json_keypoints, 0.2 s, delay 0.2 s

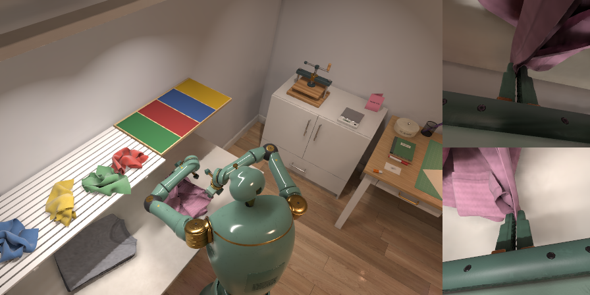R 418 72 891, 21 15 -97, 57 -82 0, 4. L 633 222 890, 51 35 -79, -58 82 0, 5. Base. Camera -550 465 2302, 65 -29 -70, -33 -94 8
{"right": {"points": [392.3, 53.4, 1006.5, 411.0, 81.5, 890.7, 424.9, 61.6, 890.7]}, "left": {"points": [572.2, 179.2, 984.1, 625.7, 231.8, 889.6, 640.0, 211.4, 889.6]}, "base": [0.0, 0.0, 0.000]}

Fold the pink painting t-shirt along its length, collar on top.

{"right": {"points": [392.7, 53.1, 1006.4, 411.5, 81.2, 890.6, 425.3, 61.4, 890.5]}, "left": {"points": [572.7, 178.5, 983.7, 626.7, 230.4, 889.3, 640.1, 211.5, 889.3]}, "base": [39.3, -55.6, 0.000]}
